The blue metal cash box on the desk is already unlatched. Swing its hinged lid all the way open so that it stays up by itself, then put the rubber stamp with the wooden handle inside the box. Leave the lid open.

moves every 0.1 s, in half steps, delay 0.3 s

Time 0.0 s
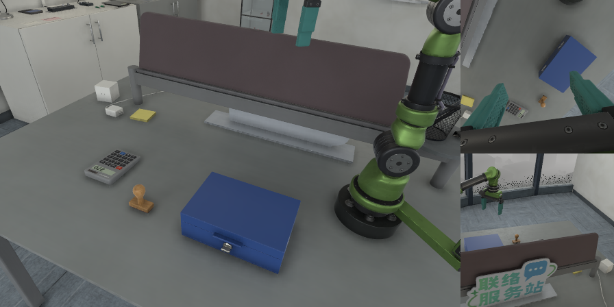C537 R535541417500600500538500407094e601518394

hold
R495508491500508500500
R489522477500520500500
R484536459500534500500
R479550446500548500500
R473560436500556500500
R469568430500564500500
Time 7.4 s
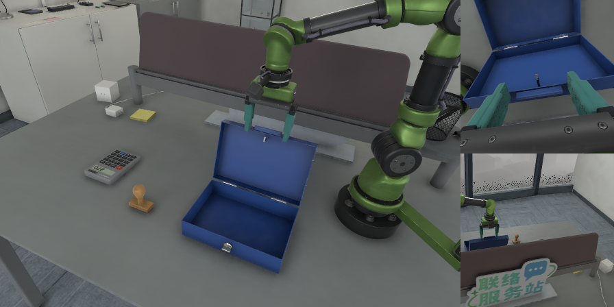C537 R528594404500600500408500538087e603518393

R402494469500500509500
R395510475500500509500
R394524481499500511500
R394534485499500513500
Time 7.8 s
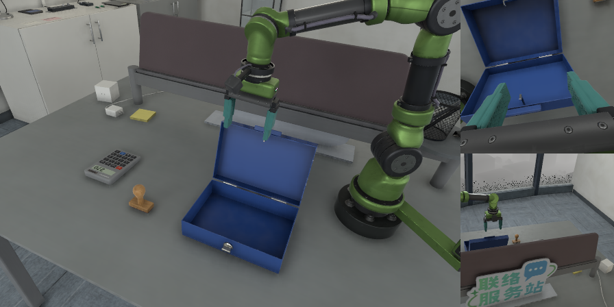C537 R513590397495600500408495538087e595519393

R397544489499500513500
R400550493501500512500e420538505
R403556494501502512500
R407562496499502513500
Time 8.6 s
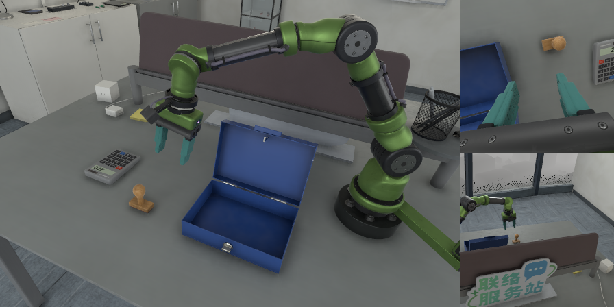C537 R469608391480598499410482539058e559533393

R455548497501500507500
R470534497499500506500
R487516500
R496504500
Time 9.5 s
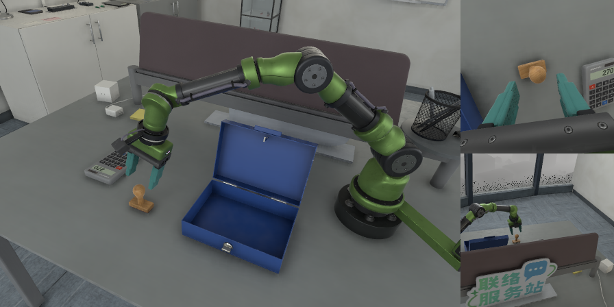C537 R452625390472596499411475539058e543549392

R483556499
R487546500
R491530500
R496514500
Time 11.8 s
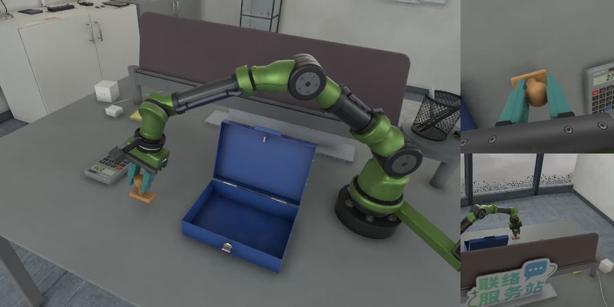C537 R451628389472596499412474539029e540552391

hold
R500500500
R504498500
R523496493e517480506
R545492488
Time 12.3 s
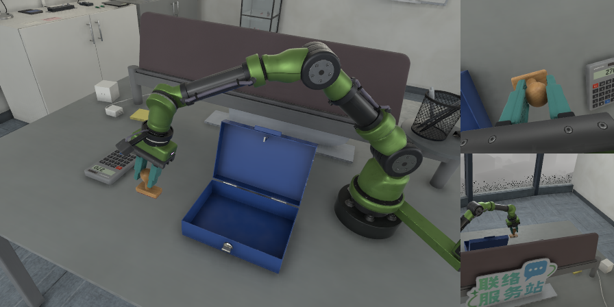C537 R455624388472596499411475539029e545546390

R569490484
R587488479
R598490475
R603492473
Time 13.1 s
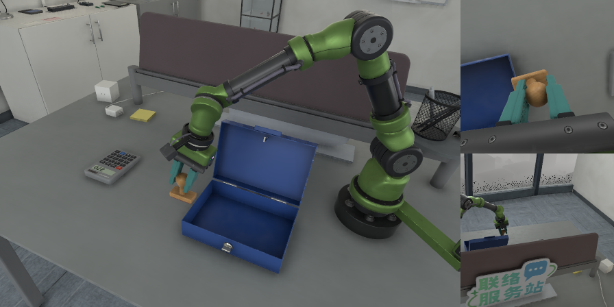C537 R480621382472596499412474539029e565529389

R573550481
R543566489
R520562496
R505546498
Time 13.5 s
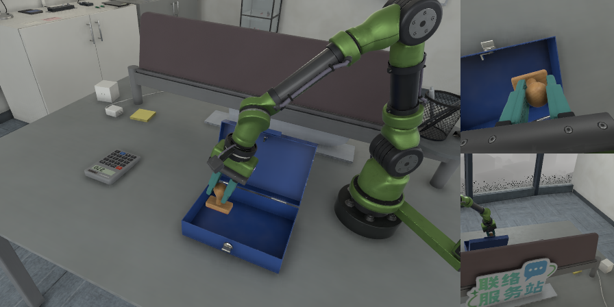C537 R503624376472596499412474539029e580522388

R500530500
R500518500500498500529
hold
hold
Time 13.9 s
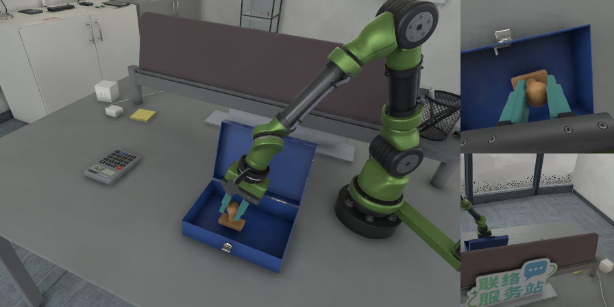C537 R509636374472596499412475539029e576524386

hold
hold
hold
hold
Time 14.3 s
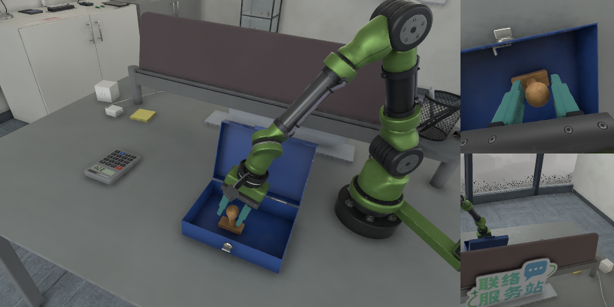C537 R509639374472596499411475538049e574524385

hold
R504478500
R511454501500500500536
R512430499
R511414496
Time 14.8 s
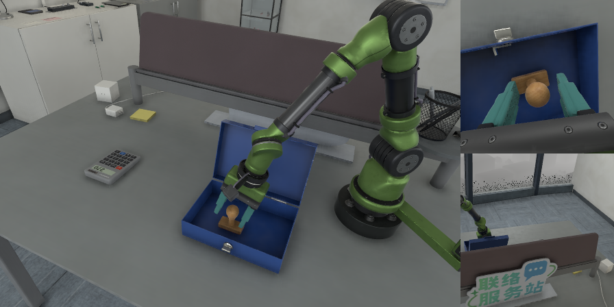C537 R509638374473596499411475539058e574525385

R499404488
R486404482
R479420479
R477442478
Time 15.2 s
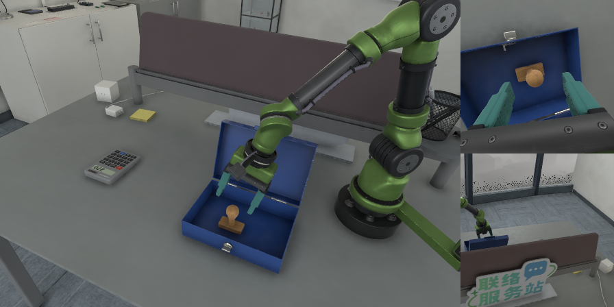C537 R511622374472596499411475539081e586520388

R484470486
hold
hold
R500500500
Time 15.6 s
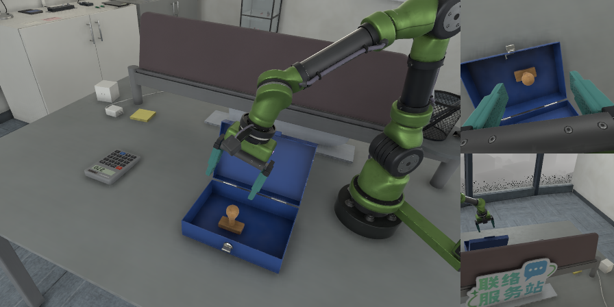C537 R507606369472596499411475538094e591519389

hold
hold
hold
hold
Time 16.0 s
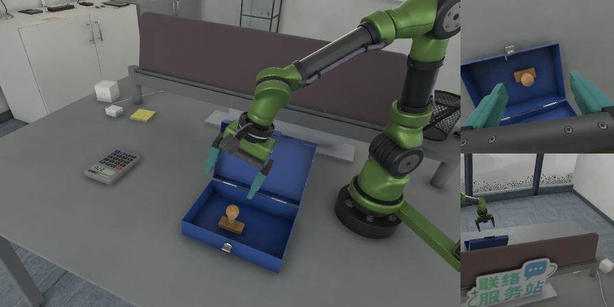C537 R507606369473596499411475538094e591519389

hold
hold
hold
hold
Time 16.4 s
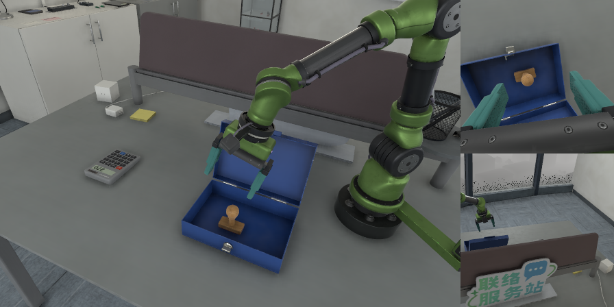C537 R507606369472596499411475538094e591519389

done
